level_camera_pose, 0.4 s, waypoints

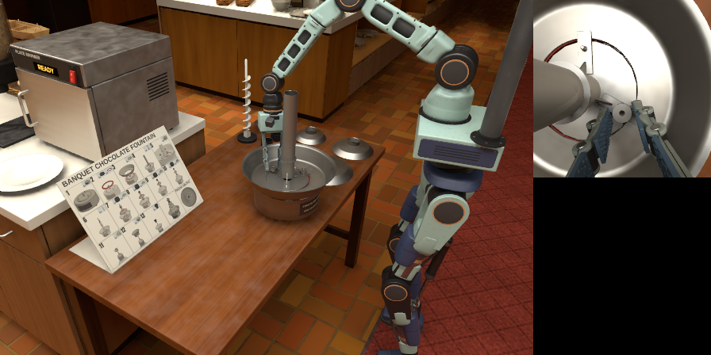R 33 781 1292, 3 97 -23, -99 0 -13, 31. Base. Camera 923, 1 54 84, 100 -1 0
R508695573503597477401500487031 B500500500

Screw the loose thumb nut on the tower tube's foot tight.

R508695573508597479407500464031
